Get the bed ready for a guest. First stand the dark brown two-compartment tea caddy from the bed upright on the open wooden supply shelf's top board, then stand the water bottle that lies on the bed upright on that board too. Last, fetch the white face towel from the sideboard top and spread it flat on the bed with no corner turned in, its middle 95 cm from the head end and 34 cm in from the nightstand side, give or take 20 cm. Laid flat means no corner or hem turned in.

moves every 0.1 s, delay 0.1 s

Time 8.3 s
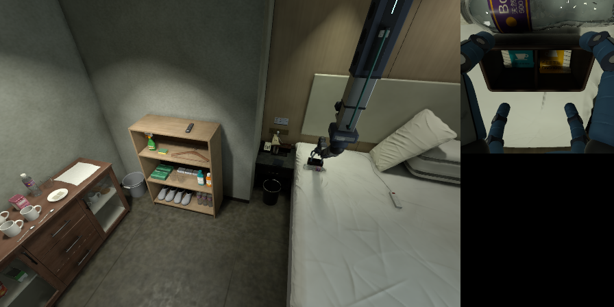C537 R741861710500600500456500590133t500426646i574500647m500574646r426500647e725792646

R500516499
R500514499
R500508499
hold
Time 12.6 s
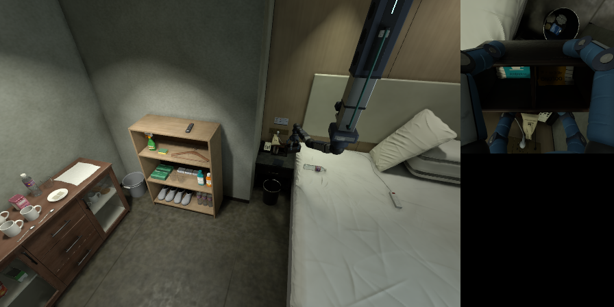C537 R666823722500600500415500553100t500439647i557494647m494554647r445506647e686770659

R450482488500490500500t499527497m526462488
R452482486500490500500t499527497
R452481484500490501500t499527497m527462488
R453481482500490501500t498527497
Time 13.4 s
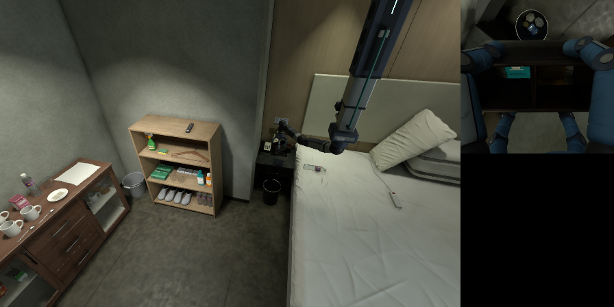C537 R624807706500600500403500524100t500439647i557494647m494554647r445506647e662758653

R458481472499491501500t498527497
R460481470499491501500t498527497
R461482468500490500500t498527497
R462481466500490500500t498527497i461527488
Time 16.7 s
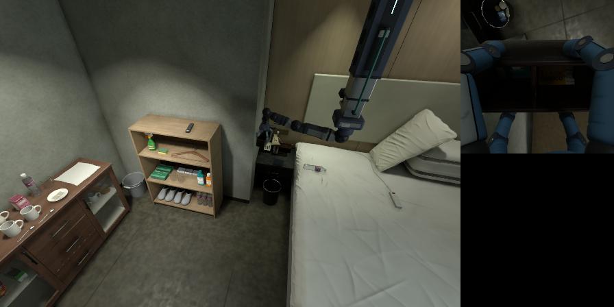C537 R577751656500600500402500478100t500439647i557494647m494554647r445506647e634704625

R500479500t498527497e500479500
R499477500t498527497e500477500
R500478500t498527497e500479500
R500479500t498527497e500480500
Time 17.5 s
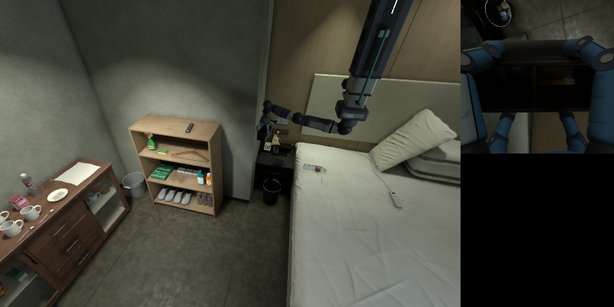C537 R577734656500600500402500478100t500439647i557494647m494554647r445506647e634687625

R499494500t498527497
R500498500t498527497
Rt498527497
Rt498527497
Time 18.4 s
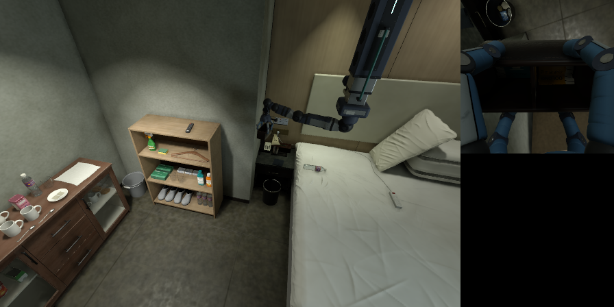C537 R576732656500600500402500478100t500439647i557494647m494554647r445506647e633685626

Rt498527497 B500523500
Rt498527497 B500531500
Rt498527497 B500537500
Rt498527497 B500543500
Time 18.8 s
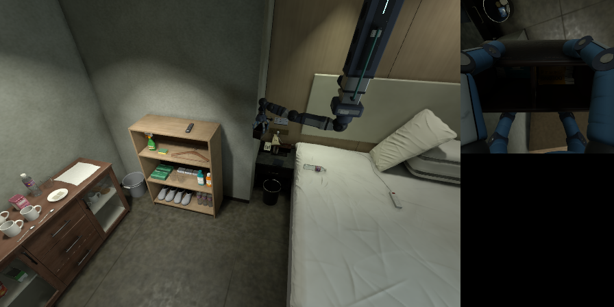C537 R563732660500600500402500478100t500439647i557494647m494554647r445506647e620685629

Rt498527497 B500548500
Rt498527497 B500554500
Rt498527497 B500558500
Rt498527497 B500562501
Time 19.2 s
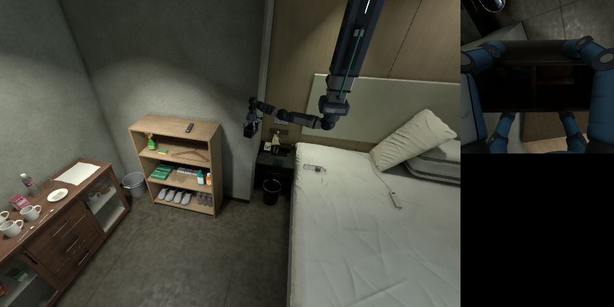C537 R541732666500600500402500478100t500439647i557494647m494554647r445506647e598685635

Rt498527497 B500565501
Rt498527497 B500568500
Rt498527497 B500570500
Rt498527497 B500571500
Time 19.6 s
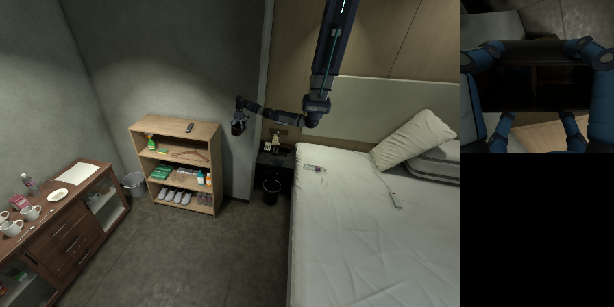C537 R512732673500600500402500478100t500439647i557494647m494554647r445506647e569685643

Rt498527497 B500571500
Rt498527497 B500570500
Rt498527497 B500569500
Rt498527497 B500567500
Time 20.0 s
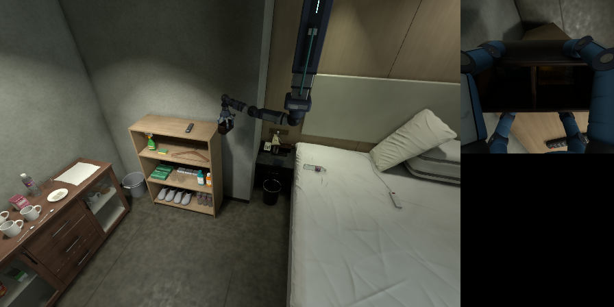C537 R482732681500600500402500478100t500439647i557494647m494554647r445506647e539685651

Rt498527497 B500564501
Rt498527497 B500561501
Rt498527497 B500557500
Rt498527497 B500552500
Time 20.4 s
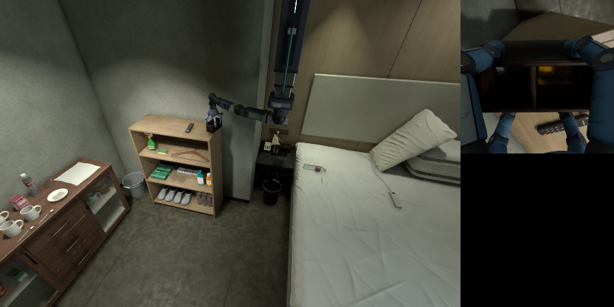C537 R455732688500600500402500478100t500439647i557494647m494554647r445506647e513685657

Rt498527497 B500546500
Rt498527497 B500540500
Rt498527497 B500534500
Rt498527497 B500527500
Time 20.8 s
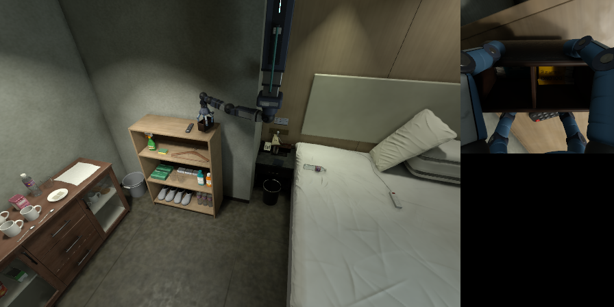C537 R437731692500600500403500478079t500449646i546503646m504543646r457496646e495685662

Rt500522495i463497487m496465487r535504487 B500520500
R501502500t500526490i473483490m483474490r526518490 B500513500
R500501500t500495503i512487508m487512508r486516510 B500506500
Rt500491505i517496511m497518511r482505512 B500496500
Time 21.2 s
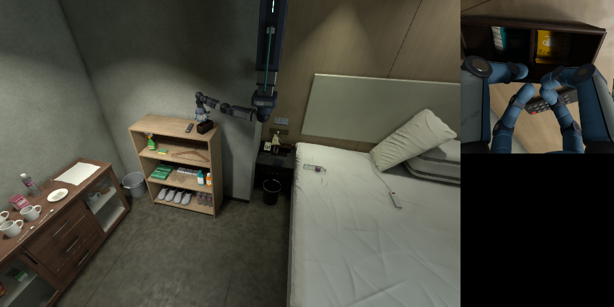C537 R431732694500600500402500478017t500478640i512500636m500511636r491498635e489685664

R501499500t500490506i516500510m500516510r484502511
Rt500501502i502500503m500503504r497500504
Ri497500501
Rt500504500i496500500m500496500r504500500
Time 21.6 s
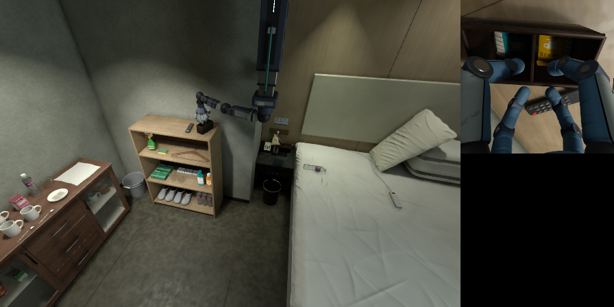C537 R433731694500600500402500478042t500468646i527500646m500526647r475500647e490685663

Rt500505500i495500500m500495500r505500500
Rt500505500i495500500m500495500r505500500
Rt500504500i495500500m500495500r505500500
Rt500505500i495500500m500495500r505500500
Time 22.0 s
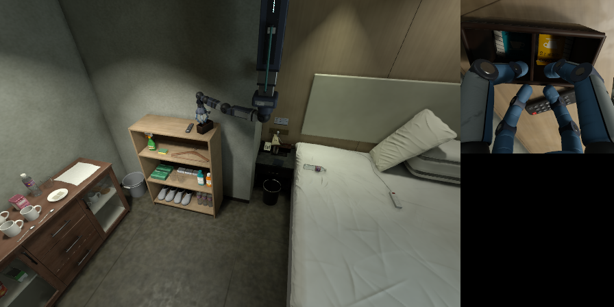C537 R433731694500600500402500478032t500474646i521500647m500521647r481500647e490685663

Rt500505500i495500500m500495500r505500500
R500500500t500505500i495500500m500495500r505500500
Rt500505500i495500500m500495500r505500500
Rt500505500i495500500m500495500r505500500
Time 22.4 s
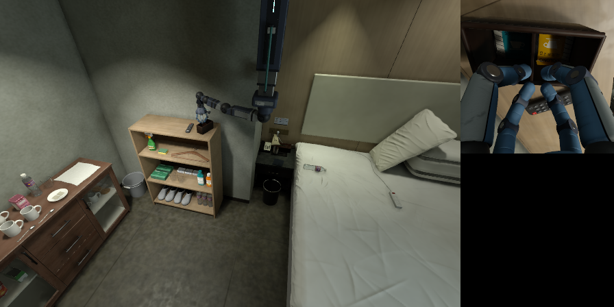C537 R433731694500600500402500478020t500480646i516500647m500516647r486500647e490685663

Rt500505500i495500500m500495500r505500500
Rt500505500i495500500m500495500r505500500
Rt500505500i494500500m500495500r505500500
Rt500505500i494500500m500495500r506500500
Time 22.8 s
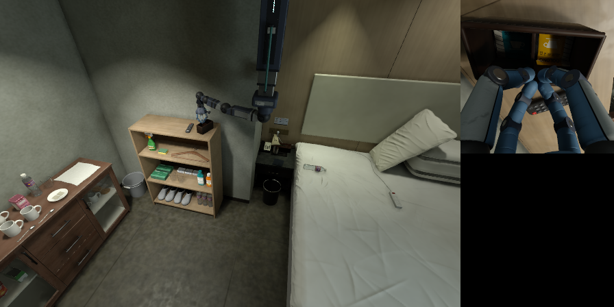C537 R433731694500600500402500478009t500486647i511500647m500511647r491500647e490685663

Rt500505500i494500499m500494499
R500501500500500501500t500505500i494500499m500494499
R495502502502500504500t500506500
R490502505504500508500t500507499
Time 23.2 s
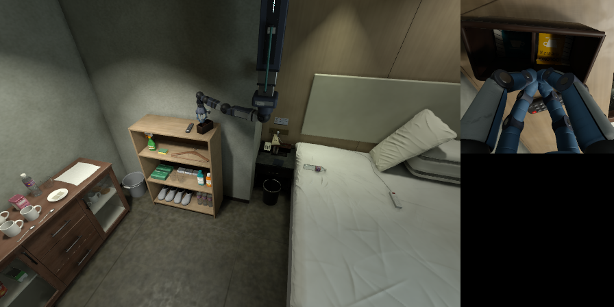C537 R432731694497600501403498478004t500489648i509499649m501509648r493499648e490687663

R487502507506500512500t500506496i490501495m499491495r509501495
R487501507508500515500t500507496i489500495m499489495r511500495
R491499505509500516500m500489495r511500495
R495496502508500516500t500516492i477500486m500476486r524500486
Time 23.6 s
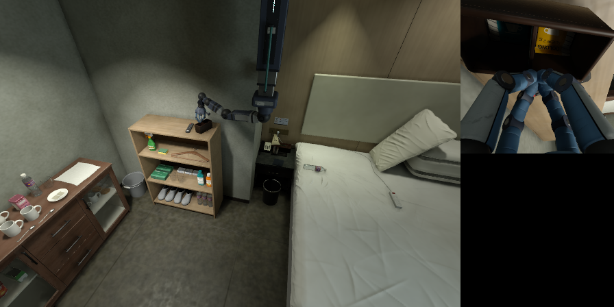C537 R426731697477597512405480477003t500490648i508500649m500509649r493500649e492703662

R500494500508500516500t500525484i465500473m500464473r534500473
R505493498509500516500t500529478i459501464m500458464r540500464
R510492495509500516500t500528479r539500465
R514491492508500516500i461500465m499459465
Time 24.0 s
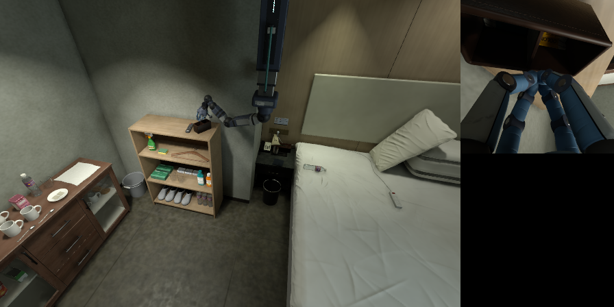C537 R428727697455586524412461473000t500492647i506500648m501508648r495500648e498721659

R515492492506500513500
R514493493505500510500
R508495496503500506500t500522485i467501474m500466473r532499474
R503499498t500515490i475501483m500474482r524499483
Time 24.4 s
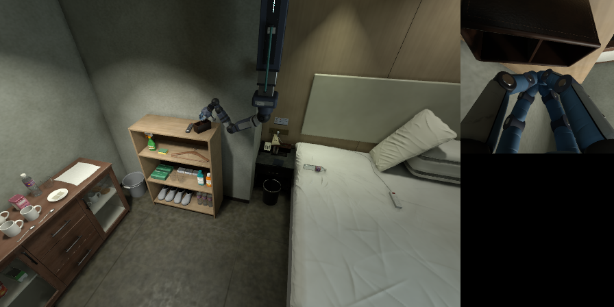C537 R433724694442575531419450469000t500492647i506500648m501508648r495500648e503731657

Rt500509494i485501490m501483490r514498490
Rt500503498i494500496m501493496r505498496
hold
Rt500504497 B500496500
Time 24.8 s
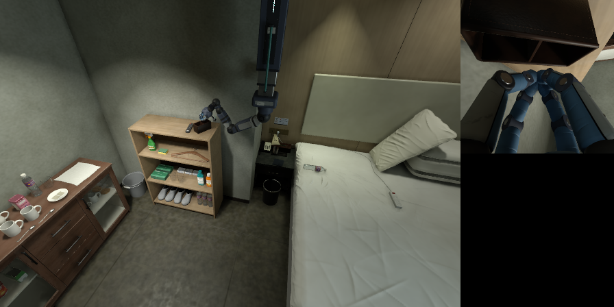C537 R433724694442575531419450469003t500490647i508499648m501509648r493499648e503731656

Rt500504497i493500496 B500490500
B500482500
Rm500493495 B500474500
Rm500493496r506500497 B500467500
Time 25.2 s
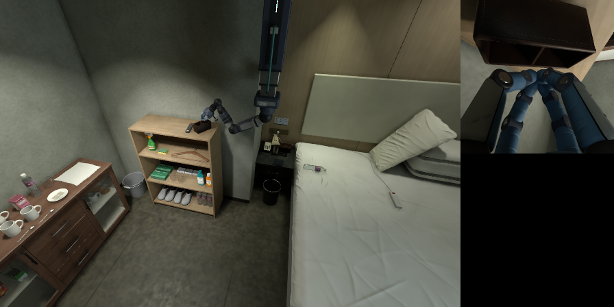C537 R440724692442575531419450469004t500489647i508499648m501508648r493499647e510731655

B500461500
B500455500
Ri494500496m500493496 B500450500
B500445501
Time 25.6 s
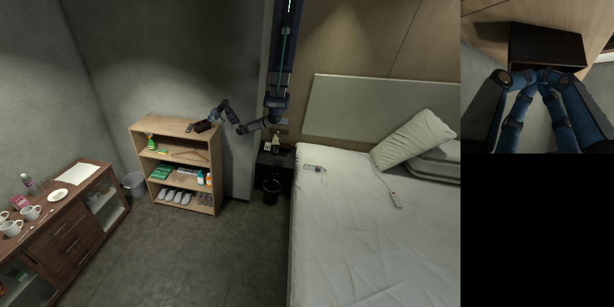C537 R459724687442575531419450469004t500489647i508499647m501509648r493499647e529731650

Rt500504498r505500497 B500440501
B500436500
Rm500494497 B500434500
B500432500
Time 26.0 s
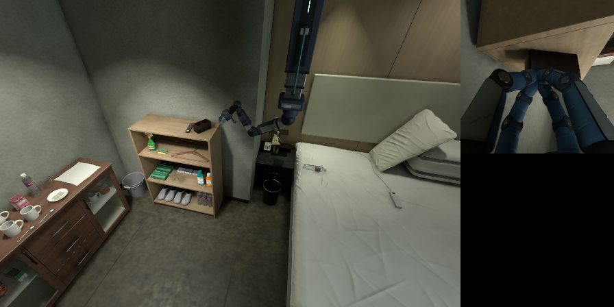C537 R485724680442576530419450469004t500489647i508499647m501509647r493499647e556731643

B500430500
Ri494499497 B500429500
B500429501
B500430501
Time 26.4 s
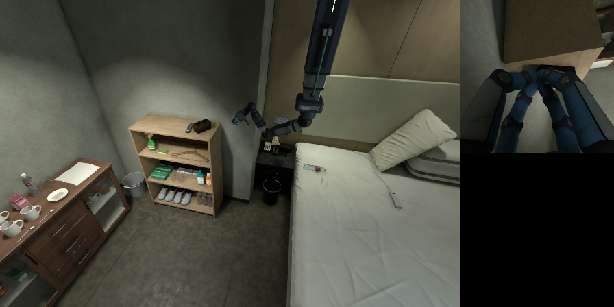C537 R515724672442575530419450469004t500489647i508499647m501509647r493499647e586731635

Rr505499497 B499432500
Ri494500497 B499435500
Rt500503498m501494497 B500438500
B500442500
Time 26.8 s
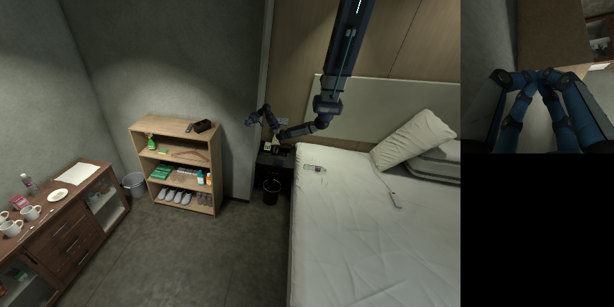C537 R544724664442575530419450469004t500489647i508499647m501509647r492499647e614731627

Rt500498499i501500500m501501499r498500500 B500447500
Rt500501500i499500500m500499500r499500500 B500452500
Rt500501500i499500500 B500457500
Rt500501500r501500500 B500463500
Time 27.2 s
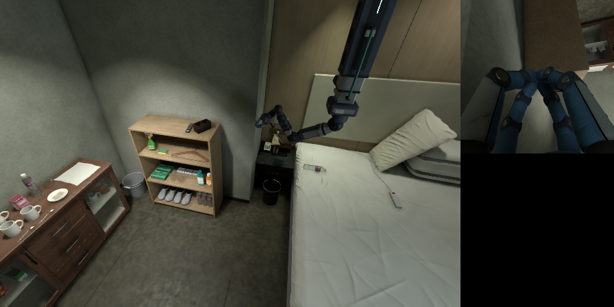C537 R565724658442575530419450469007t500488647i509498648m501510648r491499647e635731622

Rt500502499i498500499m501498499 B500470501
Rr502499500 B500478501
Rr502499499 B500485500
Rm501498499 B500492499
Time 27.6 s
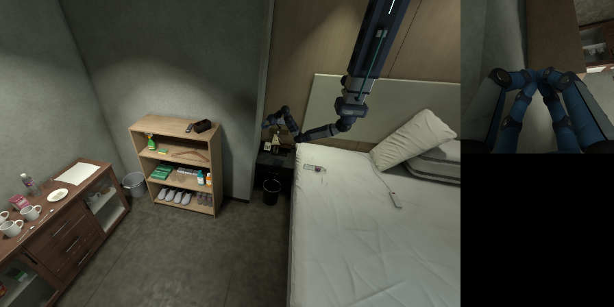C537 R575724656442575530419450469006t500488647i509498648m501510648r491499647e645731619

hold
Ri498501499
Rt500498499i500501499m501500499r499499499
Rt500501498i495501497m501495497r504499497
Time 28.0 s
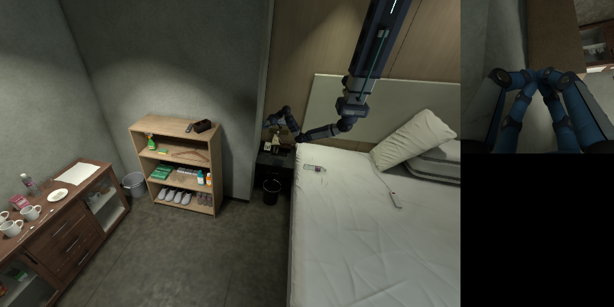C537 R575724656442575530419450469006t500487646i509498647m501509647r492498646e646731619

hold
Rt500511493i482501488m501482488r517499489
Rt500506497i489501494m501490494r509499495
Rt500501500i497501498m501497498r502499499
hold
Rt500501499
R500501500m501497498
R500505500e500505500
R500511500e500511500
R500518500e500518500
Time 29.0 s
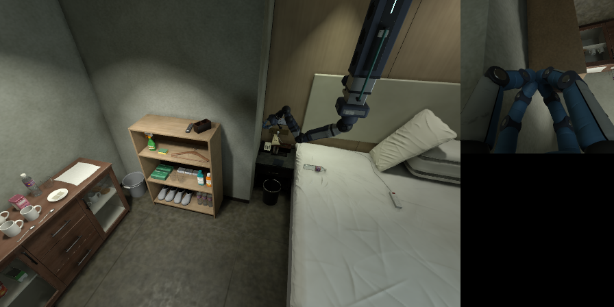C537 R575726656442575530419450469006t500487645i508498646m501509646r493498645e646734619

R500524500e501523499
R500526500e502524499
R500521500e501521500
R500520500e500520500
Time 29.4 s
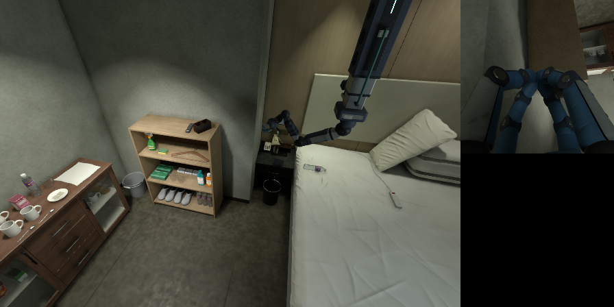C537 R575736656442575530419450469007t500487645i508498646m501509646r493498645e647744618

R500520500e500520500
R500520500e500520500
R500519500e500520500
R500520500e500520500
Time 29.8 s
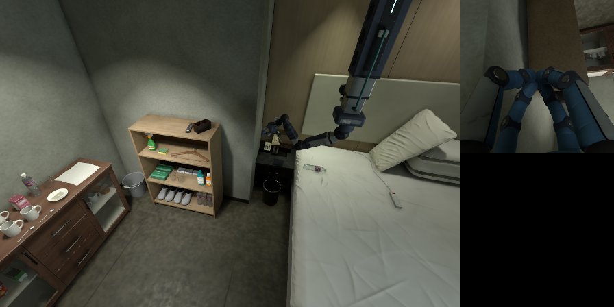C537 R575745656442575530419450469007t500487645i508498646m501509646r493498645e647753618

R500518500e499519500
R500514500e497516501
R500507500e497509501
hold
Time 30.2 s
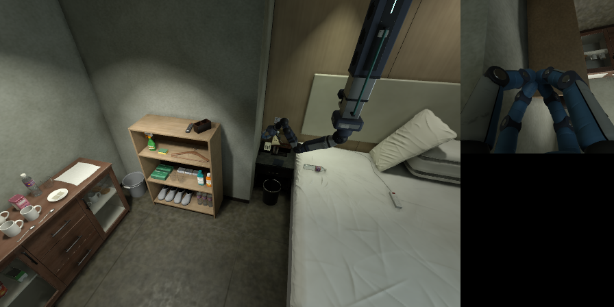C537 R575752656442575530419450469007t500487645i508498646m501509646r493498645e646759619

hold
hold
Rt500503499
hold
R501501501t500502500i497501499r502499499
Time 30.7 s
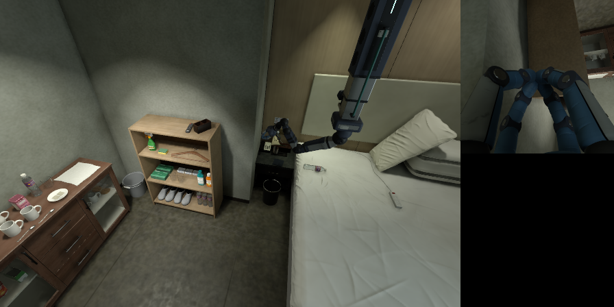C537 R575752656442575530419450469006t500487645i508498646m501509646r493498645e646759619

R507506510499502499500t500490503i511501503m501510503r488499503
R514512521499505498500t500465505i540501506m501539506r459499506
R521517530499507496500t500447502i559501502m501554503r440500502
R526521534498508496500t500457499i548500499m500551498r451501499
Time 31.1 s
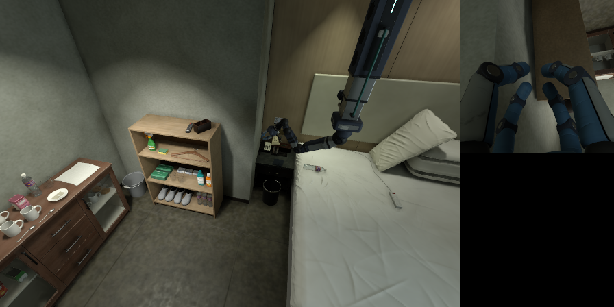C537 R581756664446578533416452475068t500456651i540499652m502539652r460497652e649761622

R529523535497509496500t500473496i533500495m499533495r468501495
R531523535497509496500i515500496r486501496
R533523534497509495500r494501498
R535523532497509495500i502501499m499502499
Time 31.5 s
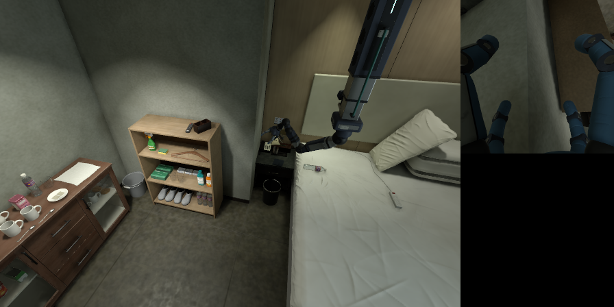C537 R595767679456582536410457489126t500429647i571499647m501571647r430499647e657765628

R536523530497509496500
R537523529497509496500m499499500r500501500
R539523528497509496500
R540523526497509496500t500501500i499500500
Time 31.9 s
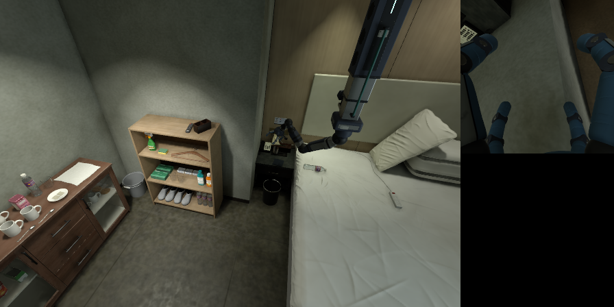C537 R612777692466587537408462503126t500429647i571500647m500571647r429500647e666769633

R541523523497510496500
R542523521496510496500
R543523520496509497500
R544523518496509497500
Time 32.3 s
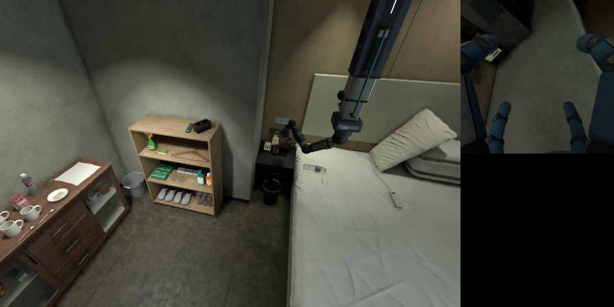C537 R631787702475590535407467518125t500430647i571500647m500571647r429500647e675772636

R545522515496510497500
R545523513496510497500
R546523511496509497500
R546523509495509497500
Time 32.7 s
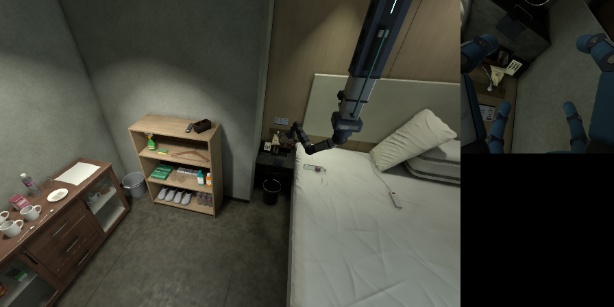C537 R651798707484593532410473533125t500430647i571500647m500571647r429500647e685776636

R546523507495510497500
R547523505495510497500
R548522501495510498500
R548522499495510498500
